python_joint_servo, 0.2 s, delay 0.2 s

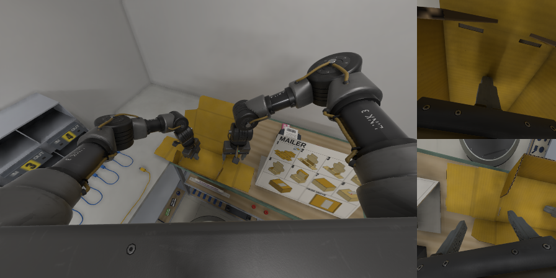R joints 92 14 -125 107 -57 -7 1, 447 -132 135, 0 0 -100, 0 100 0, 82. L joints 66 10 -99 66 -61 -3 28, 509 60 26, -10 -23 -97, 91 -41 0, 0. Torso joints 868. Base. Head -1 54. Camera 120 -2 754, 58 -1 -81, -2 -100 0
right.servo_j([1.609, 0.238, -2.174, 1.864, -0.990, -0.128, 0.010])
right.gripper.move(0.082)
left.servo_j([1.148, 0.182, -1.731, 1.144, -1.056, -0.060, 0.493])
left.gripper.move(0.000)
torso.move(0.868)
base.move(0.000, 0.000, 0.000)
head.move(-0.020, 0.951)

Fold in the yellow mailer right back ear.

right.servo_j([1.602, 0.251, -2.190, 1.818, -0.971, -0.113, -0.373])
right.gripper.move(0.090)
left.servo_j([1.137, 0.173, -1.739, 1.117, -1.044, -0.055, 0.476])
torso.move(0.869)
